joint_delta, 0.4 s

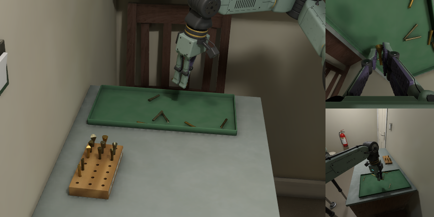R joints 84 101 -78 119 96 -89 73, 648 -168 93, 18 -5 -98, 57 82 6, 11. Torso joints 600. Base. Camera 635 1270 790, 4 -87 -49, -100 -7 4

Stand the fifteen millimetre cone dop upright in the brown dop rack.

R507487515548444535388489 T501 B500500500
